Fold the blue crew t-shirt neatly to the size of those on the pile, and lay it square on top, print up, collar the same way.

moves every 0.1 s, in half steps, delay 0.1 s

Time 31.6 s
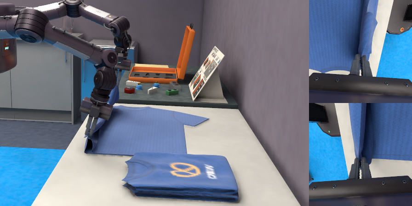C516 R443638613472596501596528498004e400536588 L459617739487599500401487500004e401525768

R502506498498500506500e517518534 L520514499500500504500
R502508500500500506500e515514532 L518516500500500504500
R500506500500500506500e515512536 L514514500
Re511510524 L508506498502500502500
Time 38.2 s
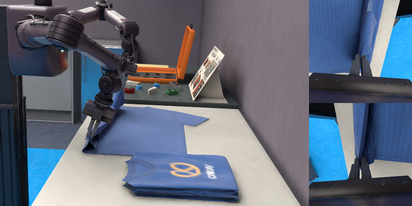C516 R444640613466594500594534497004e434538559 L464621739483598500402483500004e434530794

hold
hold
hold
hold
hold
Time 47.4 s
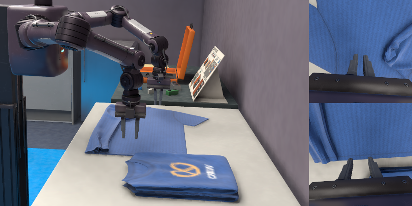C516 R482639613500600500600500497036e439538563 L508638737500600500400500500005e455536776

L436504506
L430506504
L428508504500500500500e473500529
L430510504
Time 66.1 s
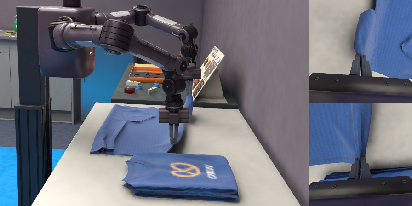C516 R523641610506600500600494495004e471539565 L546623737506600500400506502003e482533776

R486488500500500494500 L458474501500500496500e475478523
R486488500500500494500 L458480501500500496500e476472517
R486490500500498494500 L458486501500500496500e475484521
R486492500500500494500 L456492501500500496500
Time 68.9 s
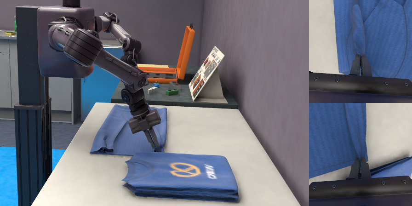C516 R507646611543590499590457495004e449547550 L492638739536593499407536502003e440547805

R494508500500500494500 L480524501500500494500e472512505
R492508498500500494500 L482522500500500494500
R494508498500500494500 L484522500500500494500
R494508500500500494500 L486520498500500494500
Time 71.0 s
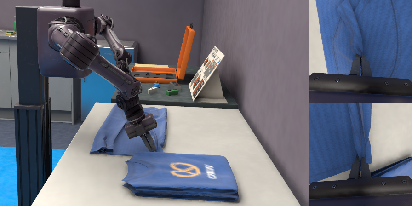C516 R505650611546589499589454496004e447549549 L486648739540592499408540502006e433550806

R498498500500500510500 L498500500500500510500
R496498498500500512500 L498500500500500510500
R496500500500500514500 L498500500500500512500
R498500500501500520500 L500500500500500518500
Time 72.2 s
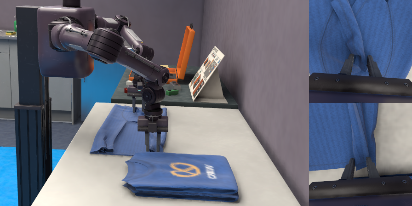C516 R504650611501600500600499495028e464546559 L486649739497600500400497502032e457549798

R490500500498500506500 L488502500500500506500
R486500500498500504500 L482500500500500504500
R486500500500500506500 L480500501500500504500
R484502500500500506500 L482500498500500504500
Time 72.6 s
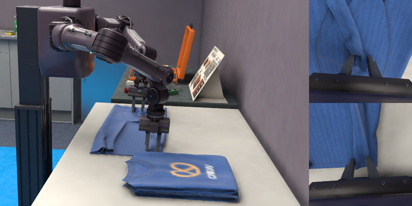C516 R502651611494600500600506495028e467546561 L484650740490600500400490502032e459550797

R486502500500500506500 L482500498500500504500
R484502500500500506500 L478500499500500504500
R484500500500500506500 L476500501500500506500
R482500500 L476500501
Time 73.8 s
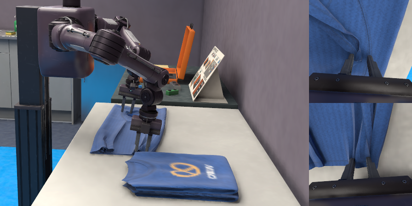C516 R492652611486599500599514495028e465547559 L471650740483598500402483502032e455551800

R484500500 L484498500
R486500500 L486500500
R488500500 L486500500
R488500500 L488500500
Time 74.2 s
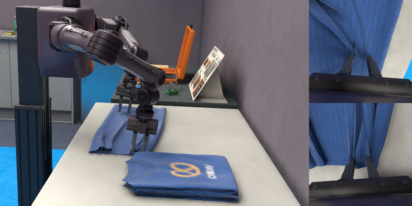C516 R490652611486599500599514495028e463547558 L468650740483599500402483502032e453551800

R488498500 L490500500
hold
R498500500
hold
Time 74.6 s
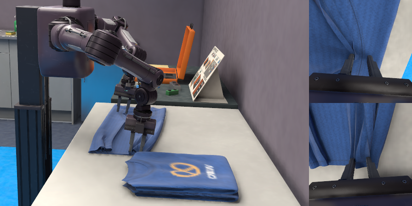C516 R488651612486599500599514495028e463547558 L466650740483598500402483502032e452551801

hold
hold
R502500500
R508500500
R510500500
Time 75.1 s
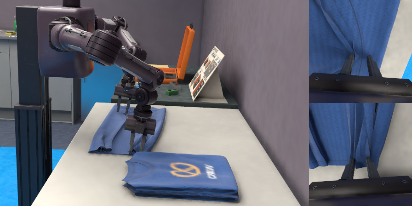C516 R488652612486599500599514495028e463547558 L466650740483598500402483502032e452551801

R512500500
R514500500
R514500498
R514498498
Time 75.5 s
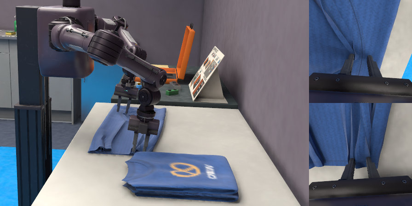C516 R491652612486599500599514495027e464547559 L466650740483598500402483502032e452551801

R516498500
R518500500
R520500499
R518500500
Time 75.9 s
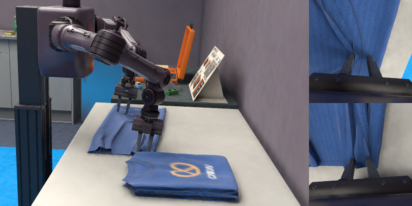C516 R496652611486599500599514495027e467547561 L466650740483598500402483502032e452551801

R518500498
R518498500
R516498500
R514500498
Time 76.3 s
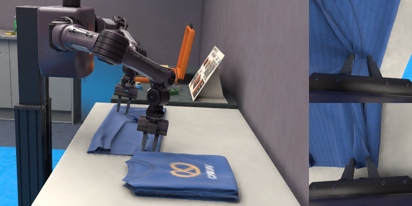C516 R500652611486599500599514495028e469547562 L466650740483598500402483502032e452551801

R514500498
R514498500
R512500500
R510500498
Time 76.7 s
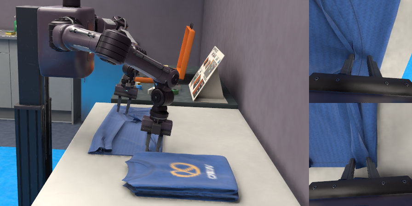C516 R503652611486599500599514495028e470547563 L466650740483598500402483502032e452551801

R508500498
hold
hold
hold
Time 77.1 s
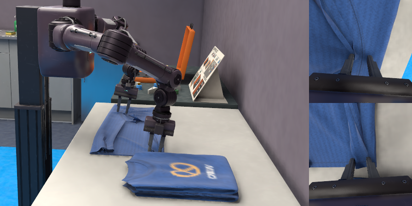C516 R505652611486599500599514495028e471547564 L466650740483598500402483502032e452551801

hold
R500494498 L498494502
R500488498500500498500 L496486502500500498500
R498484500500500496500 L496480500500500496500
R498482500500500496500 L496476498500500496500
R498480498500500494500 L500472498500500492500
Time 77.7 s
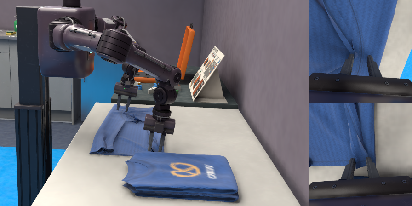C516 R506649611488599500599512495028e469546563 L466647740484599500401484502032e450550802

R500478500500500492500 L502466500500500490500
R502476500500500490500 L504460502500500488500
R502476500500500488500 L508460502500500486500
R502484500e496496494 L508472498500502490500e484508504
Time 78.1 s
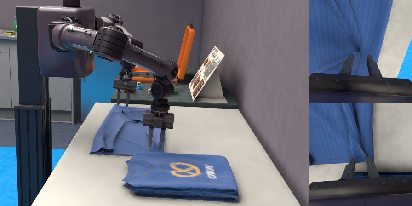C516 R506645610493600500600507495028e467545561 L467640740491600500400491502032e445548804

R500490500500500496500e498492500 L506482496500502494500e488524500
R502492500500500496500 L504490502e488530498
R500492500 L502494506502498498500
R498492500500500498500 L500496502
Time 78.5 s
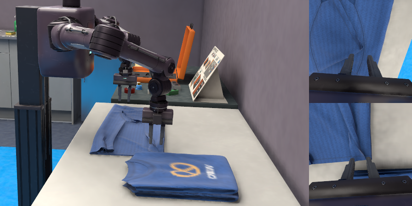C516 R507642610498600500600502495028e465543560 L468636740497600500400497503032e441552804

R500494500500500496500
R500496500
hold
hold
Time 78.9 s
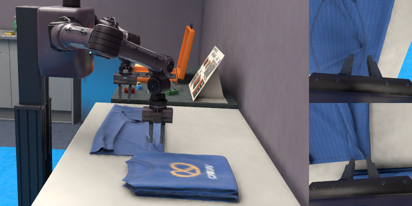C516 R507641611500600500600500495028e464543559 L469635741497600500400497502032e440552804

R498498516500500500479
R499498536
R499500548
R501500554
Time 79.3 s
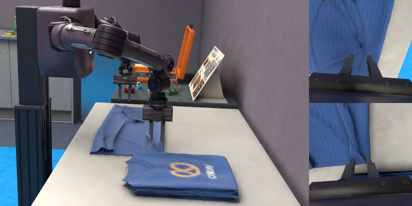C516 R507641616500600500600500495027e467543561 L469635741498600500400497502032e440552804

R502498560
R502498564
R502500572
R502502580
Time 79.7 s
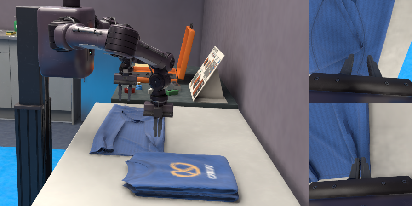C516 R508641630500600499600500495003e476544569 L469635741497600500400497502032e441552804

R502508586e548504571
R502512586
R502514572
R499514552
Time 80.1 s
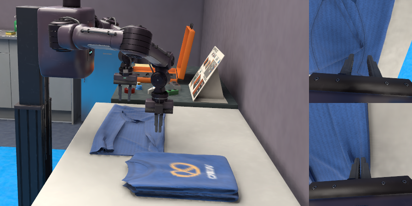C516 R509643649500600499600500495003e486545584 L469635741497600500400497502032e440553804

R499514534
R499512524
R498512516
R500514510
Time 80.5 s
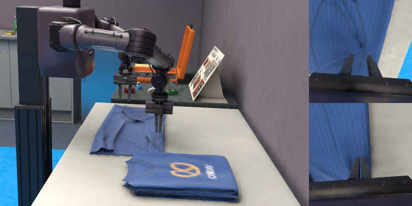C516 R509647657500600499600500495003e490548592 L469635741498600500400498502032e441552804

R500512506
R498510502
R496508494
R496504488
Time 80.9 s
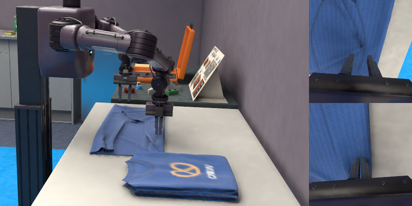C516 R510650658500600499600500495003e490550595 L469635741497600500400497502032e440552804

R496504484
R494504482
R491504480
R491504478
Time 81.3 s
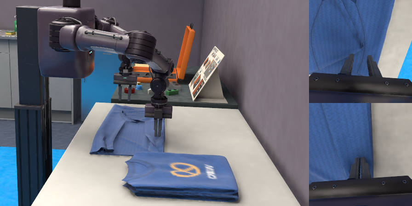C516 R509651655500600499600500495003e489550592 L469635741497600500400497502032e440552804

R489502474
R489500470
R487500468
R485500464
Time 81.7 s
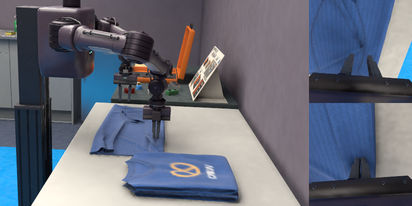C516 R506651648500600500600500495003e487550586 L469635741497600500400497502032e440552804

R485500458
R483498456
R481498455
R481498455
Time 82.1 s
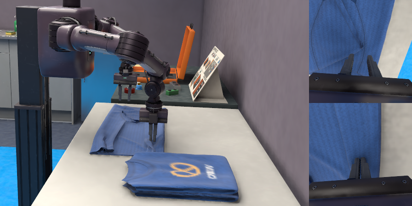C516 R503651639500600500600500495003e482549577 L469635741497600500400497502032e440552804

R481500457
R481500461
R483498462
R485498462
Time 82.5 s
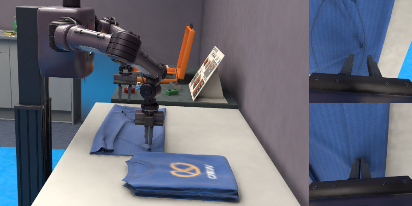C516 R499651631500600500600500495003e477549571 L469635741497600500400497502032e440552804

R483500462
R483500464
R485500466
R487500468
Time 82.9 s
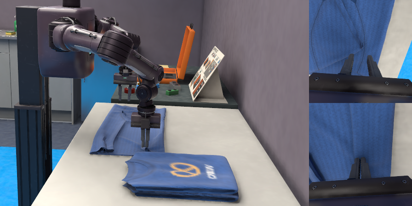C516 R496651622500600500600500495003e469548563 L469635741497600500400497502032e440552804

R487498470
R487498472e480494483
R489500474e482494483
R489500476e482498485
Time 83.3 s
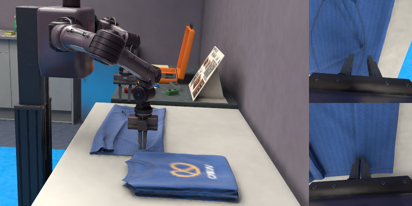C516 R494651616500600500600500495003e464547559 L469635741498600500400498502032e440552804

R489500478e484498486
R491498480e486496486
R496498488
hold
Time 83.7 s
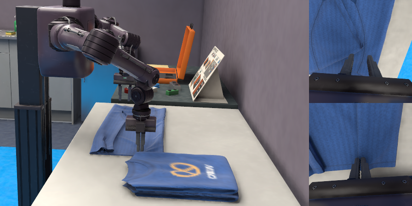C516 R492651612500600500600500495003e461547556 L469635741498600500400498502032e441552804

R498500498
hold
R498498500500500500540
R496490500500500500540
R496482500500500500540
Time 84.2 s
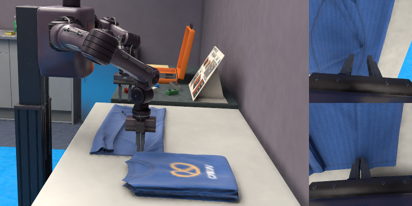C516 R492651612500600500600500495003e460547556 L469635741497600500400497502032e441552804

R498472498500500500540
R498462498500500500537
R498450498
R502442496
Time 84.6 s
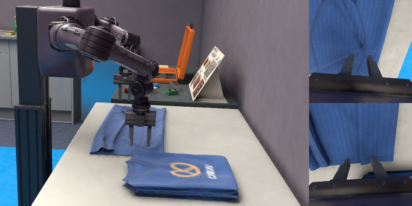C516 R492644612500600500600500495058e458545555 L469635741497600500400497502032e441552804

R502438496
R500444498
R500466498
hold
